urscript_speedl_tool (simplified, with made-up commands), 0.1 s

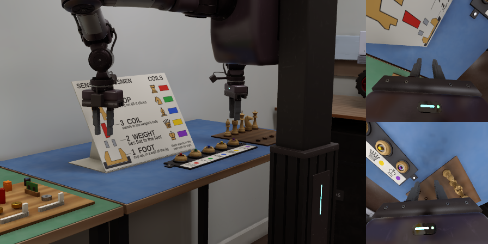R 196 336 1975, 0 100 0, -28 0 96, 38. L -231 303 1520, 0 100 0, 96 0 -29, 28. Base. Camera 429, 0 18 98, 100 0 0

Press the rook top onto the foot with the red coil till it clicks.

right: speedl(in_tool([-0.093, 0.210, -0.020, -0.07, -0.01, -0.14]), a=5)
right: rq_move(168)
left: speedl(in_tool([0.000, 0.000, 0.000, 0.00, 0.00, 0.00]), a=5)
left: rq_move(190)
set_base([0.000, 0.000, 0.00])
